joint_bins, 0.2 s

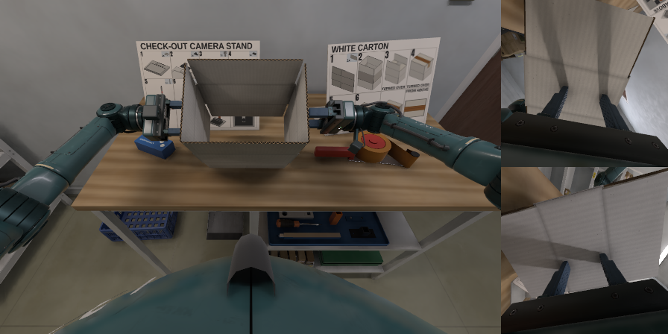R joints 68 40 -82 59 -6 71 -47, 563 -124 1035, 0 100 0, -53 0 85, 56. L joints 52 34 -43 57 142 -80 58, 564 147 1035, 0 -100 0, 85 0 53, 60. Torso joints 428. Base. Head 0 48. Camera 108 0 1354, 67 0 -74, 0 -100 0

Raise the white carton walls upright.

129 125 124 120 132 133 152 130 130 126 124 122 130 128 152 139 128 128 128 128 128 128
